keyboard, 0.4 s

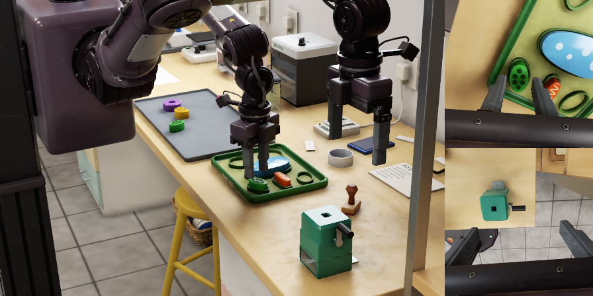R 198 450 1050, 0 100 0, 42 0 -91, 110. L 48 655 1409, 0 100 0, 70 0 71, 35. Base. Camera 713, -2 39 92, 100 4 0

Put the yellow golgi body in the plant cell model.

L> a14 r10 w34 e1 z19
